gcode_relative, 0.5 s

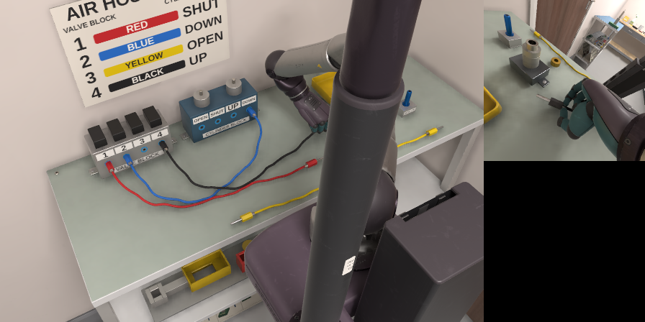R 510 -281 13, 8 -23 -97, -95 -30 0, 0, tips 18 36 106, 19 55 107, 7 44 63, -10 41 57, -21 41 51. Base. Camera -266 365 964, 60 -30 -74, -47 -88 -3

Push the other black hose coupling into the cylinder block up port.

G91 G1 X8.6 Y58.5 Z23.0 A1.7 B-0.2 C19.4 S0.0
M100 (thumb) -0.8 -0.9 0.9
M100 (index) -0.7 1.5 1.5
M100 (middle) 0.0 1.0 0.1
M100 (ring) 0.4 1.2 -1.3
